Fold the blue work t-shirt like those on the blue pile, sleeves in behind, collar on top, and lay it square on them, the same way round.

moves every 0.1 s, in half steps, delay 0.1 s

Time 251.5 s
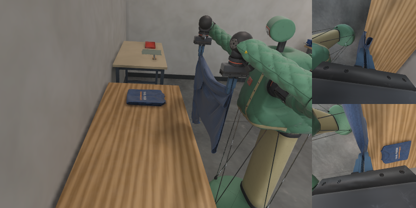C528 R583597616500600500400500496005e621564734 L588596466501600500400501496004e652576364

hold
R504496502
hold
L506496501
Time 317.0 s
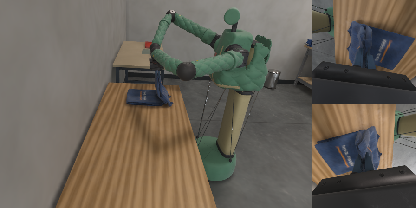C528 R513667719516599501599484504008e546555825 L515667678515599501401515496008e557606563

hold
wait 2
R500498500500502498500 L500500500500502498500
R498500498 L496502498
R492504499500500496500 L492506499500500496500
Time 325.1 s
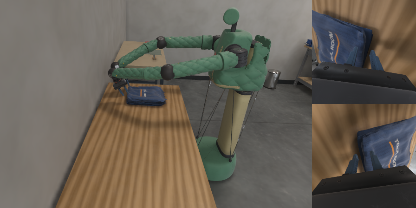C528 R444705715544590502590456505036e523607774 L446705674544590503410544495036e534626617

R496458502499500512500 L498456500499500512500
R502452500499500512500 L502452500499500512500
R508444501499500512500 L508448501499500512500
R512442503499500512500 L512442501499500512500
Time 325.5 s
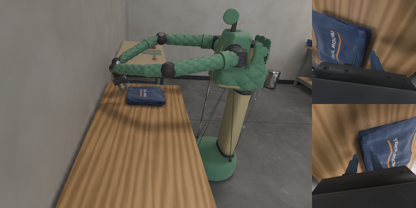C528 R443695715536593502593464505036e524597781 L446696674536593502407536495036e535620609

R518440502499500512500e504462514 L518438500499500512500e500472482
R524438501500500514500 L524440501499500512500
R530438501500500514500 L530438501500500514500
R534440502497500512500 L536440500500500514500
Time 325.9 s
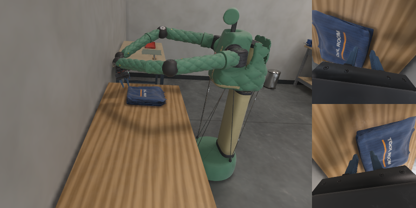C528 R448683716526597502596474506036e527582791 L450683674526597501404526494036e538612598

R542444501497500512500 L540444502501500512500
R547446503500500514500 L547448503499500512500e513480468
R551452504500500514500 L551452503499500512500e516478466
R555456502499500512500 L555454502500500514500e514480466
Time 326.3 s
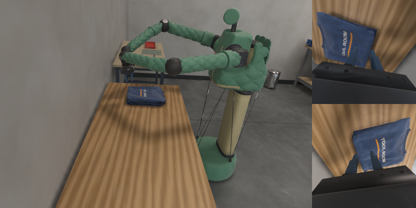C528 R457672716515599501599485506036e532569801 L459672675516599501401516495036e543605586

R555462504499500512500 L555464502500500514500e512488466
R555472502499500512500 L555472502499500512500e515494470
R547468503497500512500 L547468503499500510500
R542480501499500510500 L543480503499500508500
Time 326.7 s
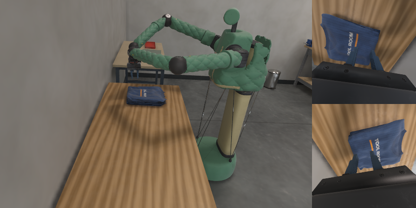C528 R467666716507600500600493506036e537560809 L469666675507600500400507494036e547600577

R532486502499500508500 L534484502501500508500
R526490501499500508500 L524488499501500508500
R514494500 L514494500
R506496501 L506496501500500502500
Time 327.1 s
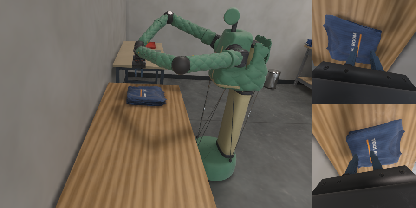C528 R473664716500600500600500506036e540556812 L475664675501600501400501494036e550600573

hold
hold
R510494503500498500540 L510494501500500500540
R521490504500498500540 L520492500500502500540
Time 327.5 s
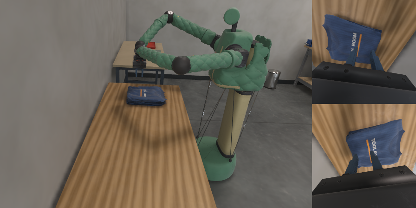C528 R474664717500600500600500506036e540556813 L476664675500600501400501494036e550600572

R531486505500496500540 L532488498498502500540
R539484508500494500540 L540486498498504500540
R551484508500494500535 L550482499500506500540e509496487
R559482510500492500500 L558482498500506500530
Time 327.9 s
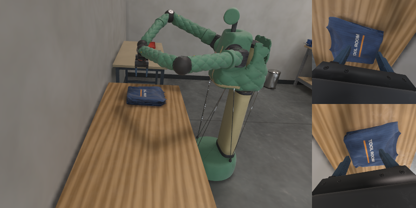C528 R480662718500600500600500509105e543553817 L482662674500600500400500497091e553598568

R561480509500492500500 L562480497500504500500
R563480509500492500500 L562480497500504498500
R563480509500492500500e513490513 L562478497500506498500
R562478511500490500500 L562480497500506500500e512494485
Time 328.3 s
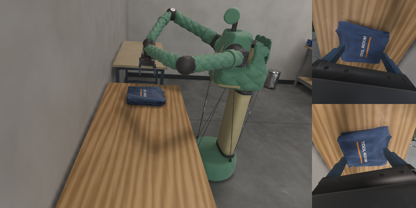C528 R493658719500600500599500515110e548548822 L495658674500600500400500500110e557597563

R564478511502490500500 L562480497500506500500
R564478511502492500500 L562478497500506500500
R564482511500492498500 L564480497500506498500
R559480510500492498500 L562480497500506498500
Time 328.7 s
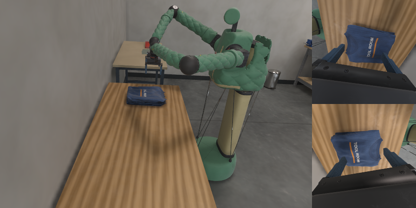C528 R506654722499600500598500522110e553544828 L508654673500600500400500505110e561594558

R557482510500492500500 L556482498
R551484508500492500500 L550484499500504500500e509492491
R543486507 L542486497500504500500e507492493
R537486506500496498500 L536486498498504500500
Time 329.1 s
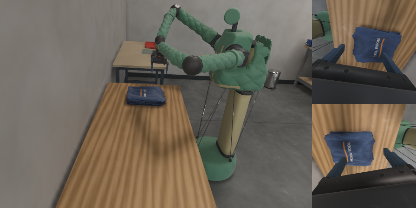C528 R517651723499600500596500527110e557542832 L519651672500600500400500508110e564592554

R529490505500496498500 L528490499
R519494504 L520492500500502500500
R512496503500498500500 L512494501
R506496499
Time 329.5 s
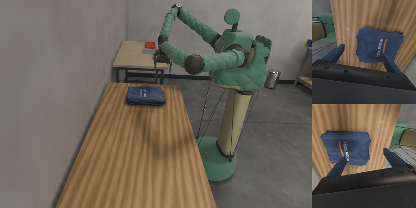C528 R522650724500600500596500529110e558541834 L524650672500600500401500510110e565592553

hold
hold
hold
hold
